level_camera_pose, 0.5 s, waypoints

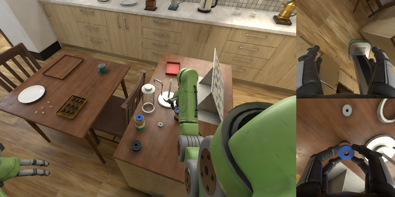R 177 698 498, 0 100 0, -49 0 87, 26, tips 18 -19 147, 18 23 147, -18 23 147, -18 -19 146. L -452 594 116, 0 100 0, 88 0 47, 126, tips 18 74 147, 18 -74 147, -18 -74 147, -18 74 147. Base. Head -28 50. Camera 796, 0 77 64, 100 0 0
R544674375500600500451500587026t500500500i500500500m500500500r500500500 L387649279500600500588500547126t500500500i500500500m500500500r500500500 B500500500 E500500

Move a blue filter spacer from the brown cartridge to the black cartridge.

R521666358500600500451500587011t500505498i500493498m500493498r500507498 E501500
